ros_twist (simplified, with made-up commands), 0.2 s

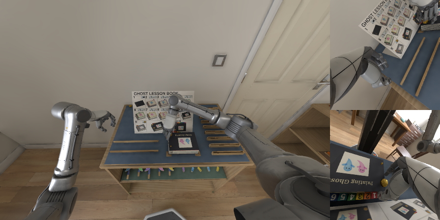R 555 -140 866, 6 0 -100, -80 60 -5, 37, tips 13 15 134, 16 90 136, 7 47 80, -11 43 71. L 617 224 954, 0 0 -100, -74 67 0, 33, tips 15 -26 134, 26 -75 135, 7 -75 136, -11 -43 71. Base. Head -12 41. Camera 138 -17 1464, 73 -15 -67, -20 -98 0

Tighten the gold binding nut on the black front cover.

right_twist: {linear: {x: 0.000, y: 0.000, z: 0.000}, angular: {x: 0.00, y: 0.00, z: 0.00}}
right_gripper: {position: 0.034}
right_thumb: {thumb_x: 0.000, thumb_y: 0.000, thumb_z: 0.000}
right_index: {index_x: 0.000, index_y: -0.016, index_z: 0.000}
right_middle: {middle_x: 0.000, middle_y: 0.000, middle_z: 0.000}
right_ring: {ring_x: 0.000, ring_y: 0.000, ring_z: 0.000}
left_twist: {linear: {x: 0.000, y: 0.000, z: 0.000}, angular: {x: 0.00, y: 0.00, z: 0.00}}
left_gripper: {position: 0.033}
left_thumb: {thumb_x: 0.000, thumb_y: 0.000, thumb_z: 0.000}
left_index: {index_x: 0.000, index_y: 0.000, index_z: 0.000}
left_middle: {middle_x: 0.000, middle_y: 0.000, middle_z: 0.000}
left_ring: {ring_x: 0.000, ring_y: 0.000, ring_z: 0.000}
cmd_vel: {linear: {x: 0.000, y: 0.000}, angular: {z: 0.00}}
head: {pan: 0.00, tilt: 0.00}
